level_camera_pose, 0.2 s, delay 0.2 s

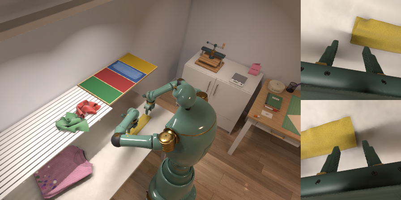R 95 1440 1300, -4 100 3, 58 0 81, 50. L -48 1419 1073, -6 100 3, 58 1 82, 55. Base. Camera 2302, 5 70 71, 100 -8 0
R524860575496600503558500581050 L488855518494600503558501582055 B500500500

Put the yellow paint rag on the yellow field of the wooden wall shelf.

R523866576496600499557504582053 L487864522496600507557497582052
